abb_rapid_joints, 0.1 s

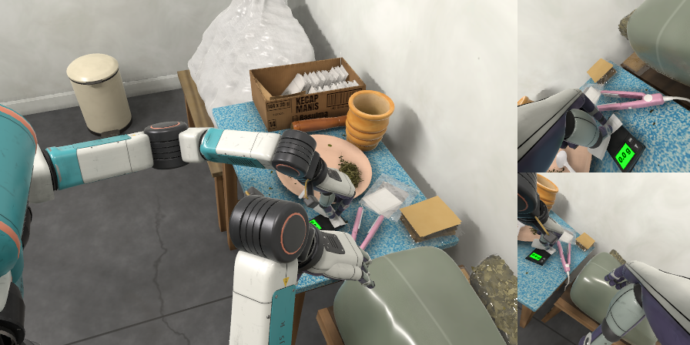R joints 95 33 -36 105 53 -115 43, 624 -171 919, 0 0 -100, 100 0 0, 93, tips 15 -10 122, 21 103 119, 4 105 123, -13 105 119, -28 101 98. L joints 95 17 -60 73 45 -85 43, 759 40 770, -3 0 -100, -100 5 3, 0, tips 17 -48 121, 16 -62 122, 6 -35 75, -8 -28 64, -17 -31 56. Torso joints 130. Camera 412 -453 1506, 22 65 -72, 95 -31 1
T_ROB_R: MoveAbsJ [94.6,33.3,-36.2,105.1,52.7,-115.3,43.2], vmax, fine, tool0;
T_ROB_R: g_MoveTo 93.1;
T_ROB_R: Set_thumb [14.8,-9.7,122.0];
T_ROB_R: Set_index [21.3,103.4,119.1];
T_ROB_R: Set_middle [3.9,105.1,122.9];
T_ROB_R: Set_ring [-12.6,105.4,119.5];
T_ROB_R: Set_little [-28.4,101.5,98.4];
T_ROB_L: MoveAbsJ [95.2,16.8,-60.3,73.0,44.9,-84.8,43.0], vmax, fine, tool0;
T_ROB_L: g_MoveTo 0.0;
T_ROB_L: Set_thumb [17.3,-48.0,121.4];
T_ROB_L: Set_index [16.1,-61.7,121.9];
T_ROB_L: Set_middle [6.5,-35.4,75.2];
T_ROB_L: Set_ring [-7.7,-28.2,64.1];
T_ROB_L: Set_little [-16.7,-31.0,56.3];
Set_torso [129.7];

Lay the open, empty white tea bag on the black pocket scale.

T_ROB_L: MoveAbsJ [94.7,16.3,-60.5,72.1,44.6,-83.7,42.5], vmax, fine, tool0;
T_ROB_L: g_MoveTo 0.5;
T_ROB_L: Set_thumb [22.0,-85.8,93.4];
T_ROB_L: Set_index [23.1,-24.9,103.2];
T_ROB_L: Set_middle [6.6,-34.5,73.2];
T_ROB_L: Set_ring [-7.9,-28.4,62.8];
T_ROB_L: Set_little [-16.5,-30.9,57.8];
